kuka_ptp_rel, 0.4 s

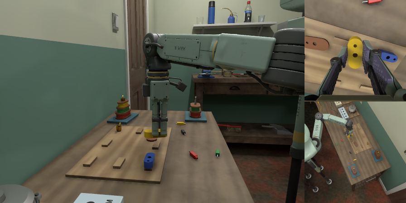R joints -59 97 80 116 79 96 115, 656 2 885, 0 0 -100, -11 99 0, 29. Torso joints 616. Base. Camera 685 650 1098, -2 -98 -20, -100 2 -1

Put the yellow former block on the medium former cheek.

PTP_REL {A1 8.01, A2 4.39, A3 -1.42, A4 4.87, A5 -5.15, A6 -2.00, A7 -28.35}
GRIP(20.3)
